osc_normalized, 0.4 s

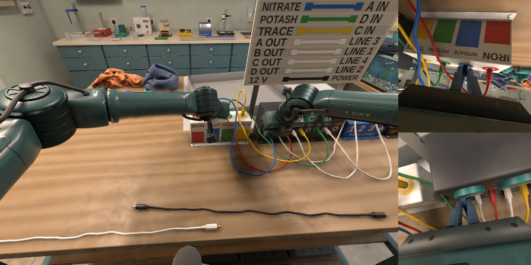R 588 -282 910, 48 0 -88, 0 -100 0, 12. L 635 -80 970, 76 -20 -62, 26 97 0, 12. Base. Camera 114 -5 1302, 78 -4 -62, -6 -100 0

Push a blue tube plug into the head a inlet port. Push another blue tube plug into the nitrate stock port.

[-0.016, -0.002, -0.003, -0.002, 0.002, -0.001, 0.50, -0.002, -0.002, 0.018, -0.001, -0.010, -0.002, 0.51, 0.000, 0.000, 0.000]
